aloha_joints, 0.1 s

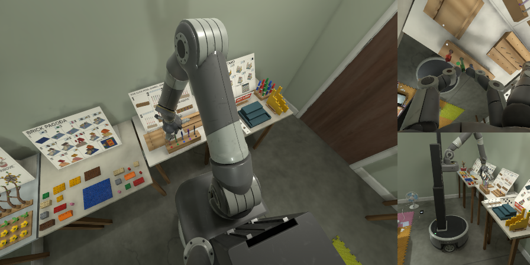R joints 1 39 17 120 -45 24 91, 525 106 946, 10 -2 -100, 67 -74 8, 8, tips 0 -17 176, 30 125 157, 0 14 178, -30 125 157. Torso joints 904. Base. Head -20 58. Camera 5 133 1759, 50 -18 -85, -34 -94 0
[0.009, 0.684, 0.296, 2.097, -0.793, 0.426, 1.584, 0.05, 0.000, -0.017, 0.176, 0.030, 0.125, 0.157, 0.000, 0.014, 0.178, -0.030, 0.125, 0.157, 0.904, 0.000, 0.000, 0.000, -0.347, 1.013]

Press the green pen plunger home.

[0.009, 0.684, 0.296, 2.097, -0.792, 0.426, 1.584, 0.00, 0.000, -0.013, 0.176, 0.030, 0.125, 0.157, 0.000, 0.009, 0.178, -0.030, 0.125, 0.157, 0.904, 0.000, 0.000, 0.000, -0.347, 1.013]
